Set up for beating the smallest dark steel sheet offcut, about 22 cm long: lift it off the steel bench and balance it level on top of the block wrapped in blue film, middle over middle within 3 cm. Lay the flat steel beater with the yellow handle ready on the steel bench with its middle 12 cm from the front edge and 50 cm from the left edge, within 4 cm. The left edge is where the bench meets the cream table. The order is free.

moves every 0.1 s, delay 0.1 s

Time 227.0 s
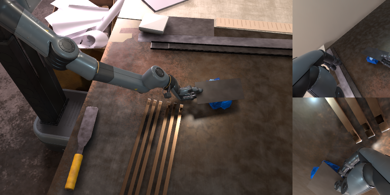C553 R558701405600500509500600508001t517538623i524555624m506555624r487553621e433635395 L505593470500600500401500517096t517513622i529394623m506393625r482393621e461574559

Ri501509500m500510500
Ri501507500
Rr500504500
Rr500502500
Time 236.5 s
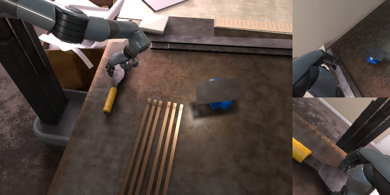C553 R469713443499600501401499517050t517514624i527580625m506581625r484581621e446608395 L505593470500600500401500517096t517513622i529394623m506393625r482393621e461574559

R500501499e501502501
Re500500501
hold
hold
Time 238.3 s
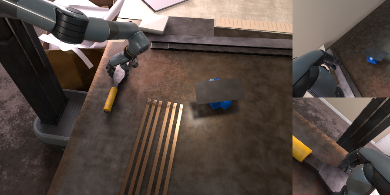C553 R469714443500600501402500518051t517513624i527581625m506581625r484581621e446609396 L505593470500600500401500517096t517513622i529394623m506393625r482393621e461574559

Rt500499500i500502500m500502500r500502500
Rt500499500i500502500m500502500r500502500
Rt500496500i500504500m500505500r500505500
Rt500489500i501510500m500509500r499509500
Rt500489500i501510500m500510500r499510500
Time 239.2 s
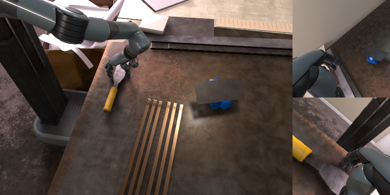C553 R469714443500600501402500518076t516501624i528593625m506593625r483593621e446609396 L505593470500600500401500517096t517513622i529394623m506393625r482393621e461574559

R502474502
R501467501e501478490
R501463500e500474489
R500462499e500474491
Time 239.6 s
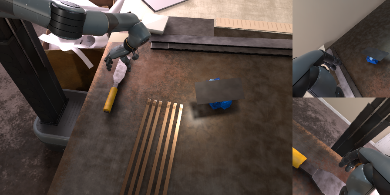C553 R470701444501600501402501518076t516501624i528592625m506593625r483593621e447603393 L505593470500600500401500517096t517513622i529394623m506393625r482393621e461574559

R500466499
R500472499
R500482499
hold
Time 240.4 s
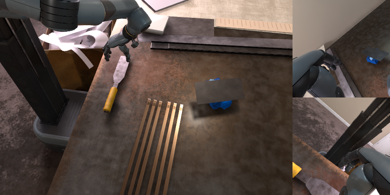C553 R470687443500600501402500518076t516501624i528592625m506593625r483593621e446592388 L505593470500600500401500517096t517513622i529394623m506393625r482393621e461574559

hold
hold
hold
hold
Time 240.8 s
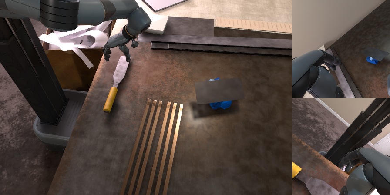C553 R470687443500600501402500518076t516501624i528592625m506593625r483593621e446592388 L505593470500600500401500517096t517513622i529394623m506393625r482393621e461574559

hold
hold
hold
hold
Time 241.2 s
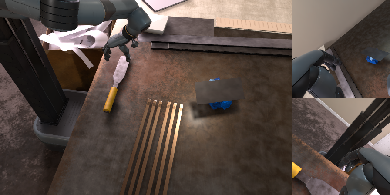C553 R470687443500600501402500518076t516501624i528592625m506593625r483593621e446592388 L505593470500600500401500517096t517513622i529394623m506393625r482393621e461574559

done
